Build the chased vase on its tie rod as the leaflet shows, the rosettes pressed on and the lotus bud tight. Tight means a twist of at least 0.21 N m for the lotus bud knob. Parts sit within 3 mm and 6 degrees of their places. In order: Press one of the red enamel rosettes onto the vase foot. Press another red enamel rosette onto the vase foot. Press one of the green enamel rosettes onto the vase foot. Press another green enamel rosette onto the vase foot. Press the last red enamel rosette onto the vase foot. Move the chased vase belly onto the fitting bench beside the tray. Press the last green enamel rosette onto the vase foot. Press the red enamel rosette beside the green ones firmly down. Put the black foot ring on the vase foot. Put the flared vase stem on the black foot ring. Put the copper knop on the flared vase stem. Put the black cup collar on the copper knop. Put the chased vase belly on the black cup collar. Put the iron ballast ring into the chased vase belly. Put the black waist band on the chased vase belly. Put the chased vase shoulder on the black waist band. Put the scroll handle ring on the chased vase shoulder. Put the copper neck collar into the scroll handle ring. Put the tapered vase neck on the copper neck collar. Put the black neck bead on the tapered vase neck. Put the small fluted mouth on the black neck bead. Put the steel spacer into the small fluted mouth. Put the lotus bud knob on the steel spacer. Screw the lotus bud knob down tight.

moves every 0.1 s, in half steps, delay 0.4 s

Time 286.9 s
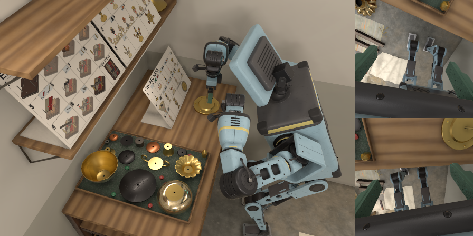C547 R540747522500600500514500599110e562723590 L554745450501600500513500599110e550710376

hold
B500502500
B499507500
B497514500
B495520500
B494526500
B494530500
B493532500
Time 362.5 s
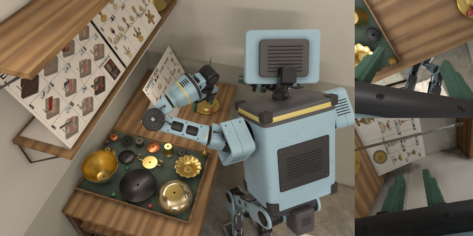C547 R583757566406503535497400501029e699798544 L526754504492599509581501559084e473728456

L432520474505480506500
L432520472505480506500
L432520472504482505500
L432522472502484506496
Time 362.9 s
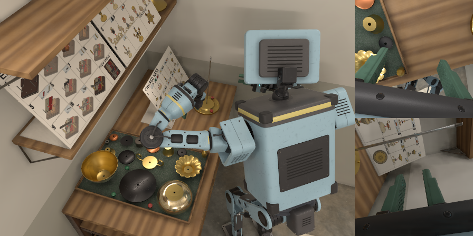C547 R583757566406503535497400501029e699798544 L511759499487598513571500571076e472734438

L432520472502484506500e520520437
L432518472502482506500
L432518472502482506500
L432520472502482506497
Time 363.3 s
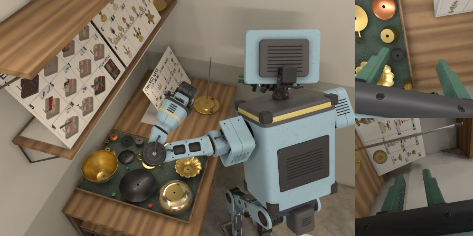C547 R583757566406503535497400501029e699798544 L496764493482597513560500580072e476739421

Re502500499 L432520472502482506507e524514452
L434520470502484506500
L434518470504484505500
L437518468502484506497
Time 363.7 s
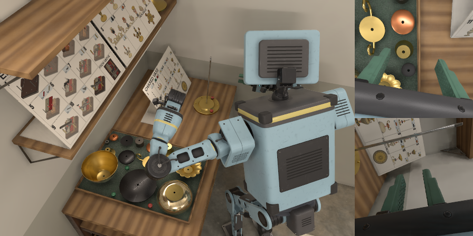C547 R583757566406503535497400501029e699798545 L483767487477597512550501586069e479741411

Re502500499 L444516472502484506507e517508474
L452514478504486505500
L464510484503490503500
L478506487
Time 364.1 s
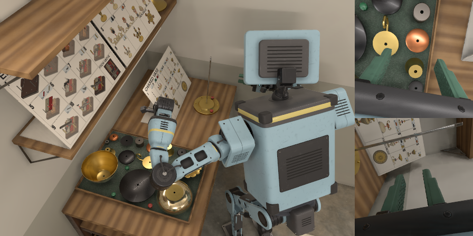C547 R583757566406503535497400501029e699798545 L467772480472595511538500593067e486743400

L489502494498498501500
hold
hold
hold
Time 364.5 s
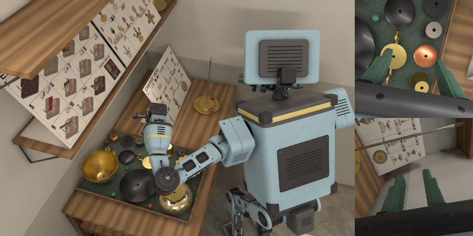C547 R583757566406503535497400501029e699798545 L459774476469594511531500595066e488744397

L495506497500496500503
L488514489500492500494
L480522483500486500500
L474528480501482502486
L468534475501476502500e508506491
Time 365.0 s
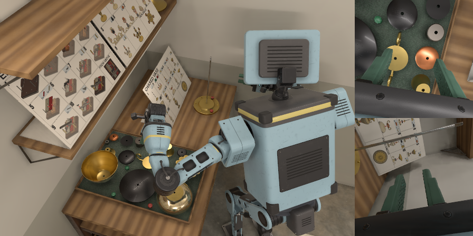C547 R583757566406503535497400501029e699798545 L459774475468594510530500595066e488744397

L465536472500474500495
L464540471500474500500
L465540469500474500494
L464540468500474500500
